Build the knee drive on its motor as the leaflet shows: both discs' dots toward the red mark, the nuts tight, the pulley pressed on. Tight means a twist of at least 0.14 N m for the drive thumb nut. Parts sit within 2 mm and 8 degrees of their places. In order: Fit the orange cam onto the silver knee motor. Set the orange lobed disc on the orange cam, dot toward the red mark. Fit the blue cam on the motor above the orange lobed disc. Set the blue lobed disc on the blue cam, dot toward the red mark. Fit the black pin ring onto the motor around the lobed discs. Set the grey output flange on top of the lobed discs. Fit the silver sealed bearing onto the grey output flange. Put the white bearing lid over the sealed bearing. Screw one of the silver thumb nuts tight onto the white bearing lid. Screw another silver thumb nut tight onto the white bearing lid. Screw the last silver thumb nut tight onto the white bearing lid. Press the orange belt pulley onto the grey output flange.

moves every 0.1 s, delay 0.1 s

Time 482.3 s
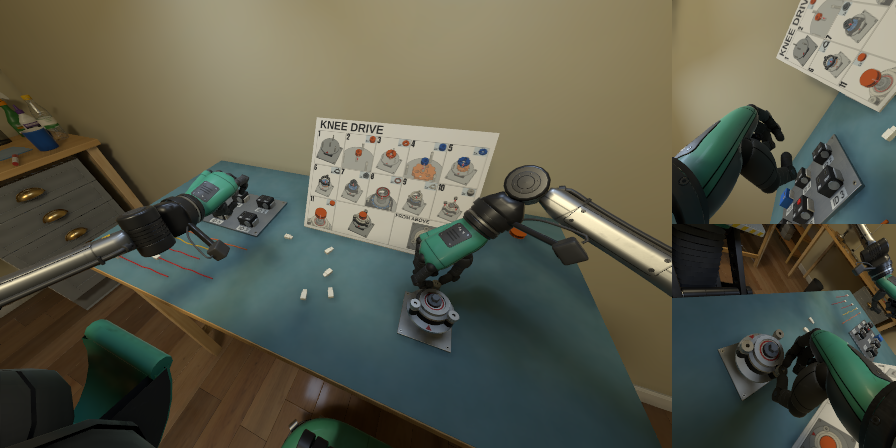C542 R542596310500600500402500482004t518532606i519559608m506543573r490540565l478539559e604560246 L435579362493571570449558436009t518470607i518436608m506456574r490460566l479461559e374547247 E522536

Ri501484490m500500497r500500497
R500500500500502500500m500500497l500500498
R500501500500509500500m500500497r500500497l500500498
R501501500500518500500
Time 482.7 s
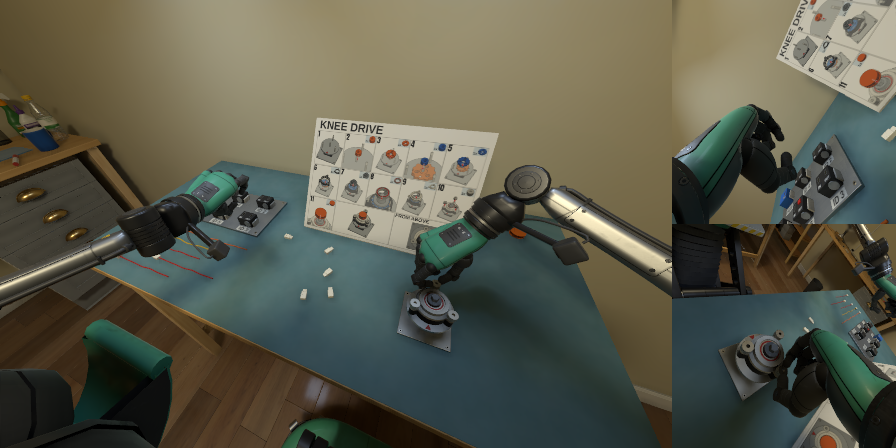C542 R542596310500600500401500483003t517533606i518559608m506543569r490540561l479540555e604560246 L435579362493571570449558436009t518470607i518436608m506456574r490460566l479461559e374548247 E522536

R501501500500523499500m500500497r500501497l500501498
R501501500500524499500
R501501500500524500500
R501502500501524500500t506516491m500501498r500501498l500501498
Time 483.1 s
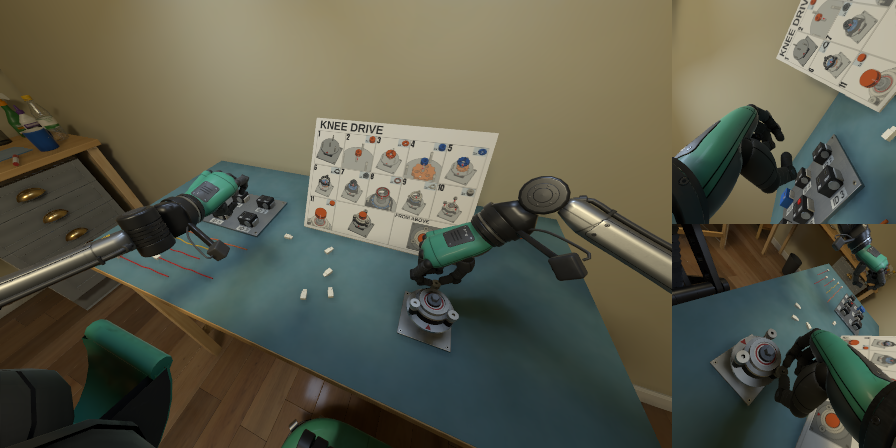C542 R542596310501600500401501512003t514533606i518559608m506543565r490541558l479541553e608560240 L435579362493571570449558436009t518470607i518436608m506456574r490460566l479461559e374548247 E522536

R501502500501524500500e510496484
R500502499500524500500
R500502499500524500500m500501499r499502499
R500502498500522500500
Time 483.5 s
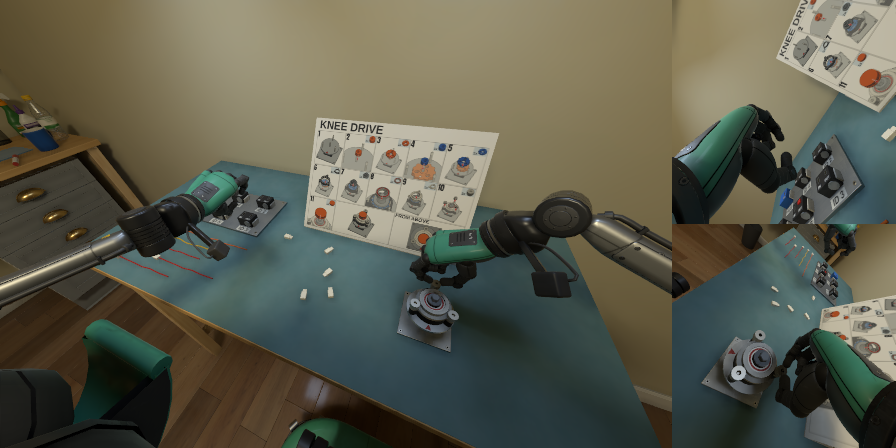C542 R543596310500600500410500545003t514533606i518559608m506544563r490542556l478542551e612559233 L435579362493571570449558436009t518470607i518436608m506456574r490460566l479461559e374548247 E522536

R499502498500514500500
hold
hold
hold
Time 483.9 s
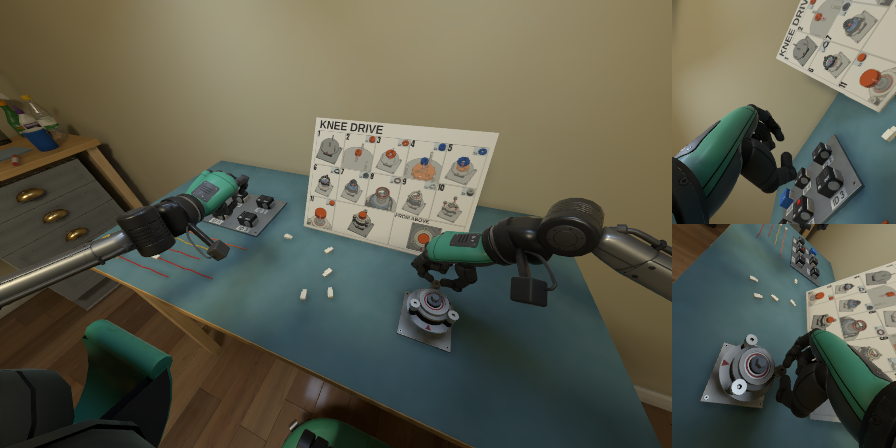C542 R543596310500600500422500562003t513534606i518558608m506545563r490543556l478542551e613559230 L435579362493571570449558436009t518470607i518436608m506456574r490460566l479461559e374547247 E522536

R498502496500498500500t504508496i501492496
R498502495500495500500t500500499i500499500
R498502495499495500500t500499500i500501500
R498502496499496500500t500498500i500502500
